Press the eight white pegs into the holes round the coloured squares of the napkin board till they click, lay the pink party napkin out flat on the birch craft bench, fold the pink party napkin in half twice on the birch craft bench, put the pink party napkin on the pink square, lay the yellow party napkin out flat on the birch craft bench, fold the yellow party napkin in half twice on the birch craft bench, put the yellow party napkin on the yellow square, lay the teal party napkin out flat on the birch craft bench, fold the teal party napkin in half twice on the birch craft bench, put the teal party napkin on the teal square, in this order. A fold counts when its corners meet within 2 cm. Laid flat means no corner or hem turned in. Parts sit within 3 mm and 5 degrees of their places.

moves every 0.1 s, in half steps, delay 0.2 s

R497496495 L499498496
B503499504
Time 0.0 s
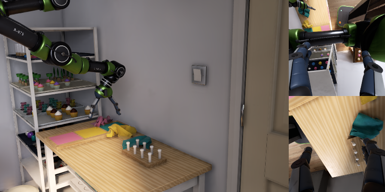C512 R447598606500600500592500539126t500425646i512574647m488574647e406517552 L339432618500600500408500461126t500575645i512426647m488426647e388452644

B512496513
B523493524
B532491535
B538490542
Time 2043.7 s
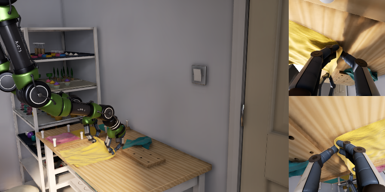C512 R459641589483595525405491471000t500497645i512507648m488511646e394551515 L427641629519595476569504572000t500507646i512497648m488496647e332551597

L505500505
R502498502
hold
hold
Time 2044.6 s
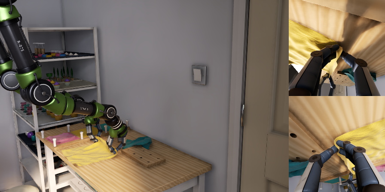C512 R460642591482595525405490471000t500497645i512507648m488511646e397550518 L429642630518595476569505572000t500507646i512497648m488496647e336550599

R504498511 L495500503
R504500509 L495500503
R503500507
hold
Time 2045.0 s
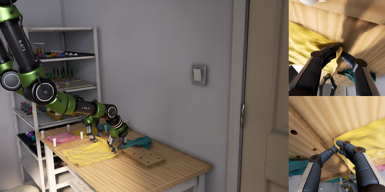C512 R461642593482595525405490471000t500497645i512507648m488510646e398549519 L429642631518595476570505572000t500507646i512497648m488496647e335550600

hold
hold
R500498500 L502498502i500511495
R504496501t500500499i500497498m500500499 L505498505t500497497i500502497m500501498
R506496501t500490500i500506499m500505500 L509498508t500511500i500486499m500487500
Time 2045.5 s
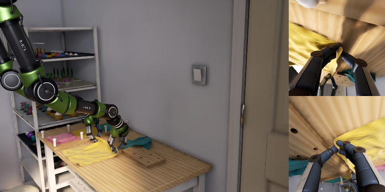C512 R462642594482595525405490471000t500497645i512507648m488510646e399549520 L428642631518595476569505572000t500507646i512497648m488496647e335550600

R508496502t500483500i500512499m500509501 L510498510t500520500i500480499m500478500
R508496502t500483500i500514499m500509501 L510498510t500522501i500474500m500477501
R506494501t500489500i500510500 L508498510t500514500i500483500m500485500
R506494501t500496500 L508498510m500493500
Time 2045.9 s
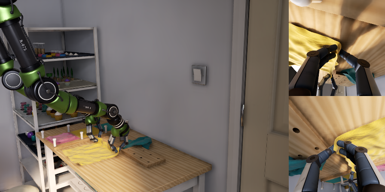C512 R463642594482595525405490471006t500489645i512511647m488514646e400549521 L430642633518595476570505572010t500515645i512489647m488487646e337549601

R506494501 L509498508
L505498505
hold
hold
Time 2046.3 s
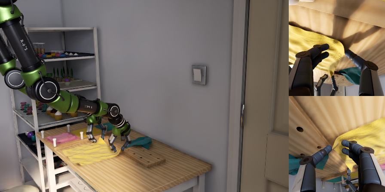C512 R464641594482595525405490471024t500479645i512520647m488520647e401548522 L432642634518595475570505572040t500529645i512472647m488472646e340548602

L498498500
hold
hold
R498492498 L501492504
R500482500 L505484507
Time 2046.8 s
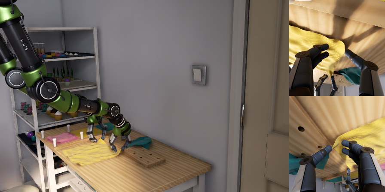C512 R464641595482595525405490471024t500479645i512520647m488520647e401548522 L432642635518595476569505572040t500529645i512472647m488472646e340548602

R500472500 L506472509
R498464500 L504464509
R496460497 L499460506
R495460495 L496460501
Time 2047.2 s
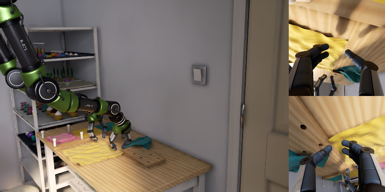C512 R465638595482595525405490471024t500479645i512520647m488520647e400549521 L433639636518595476569505572040t500529645i512472647m488472646e340548603

R490464490498500498500 L489460496502500500500
R483468482497500493500 L485462493506498499500
R478470475498500491500 L482464488508498500500
R477474473498500491500 L482466488509498498500
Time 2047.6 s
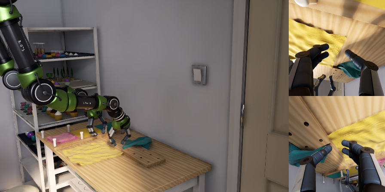C512 R464632594483595525405490471024t500479645i512520647m488520647e397550518 L432633637518595476569504572040t500529645i512472647m488472646e337549601

R478478475500502492500 L484472489506498499500
R483484480 L487478491506498499500
R488492487 L491488494
hold
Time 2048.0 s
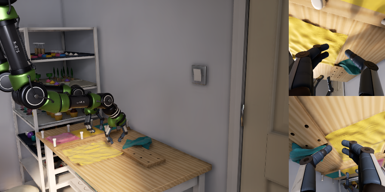C512 R460628589488596524404495471024t500479645i512520647m488520647e391552513 L429628635519596481568501573040t500529645i512472647m488472646e331551598

hold
hold
R485500491499498496500t500496500i500504500m500504500 L486500489502502498500t500503500i500497500m500497500
R469502484500496492500t500489500i500511500m500511500 L470500478507502497500
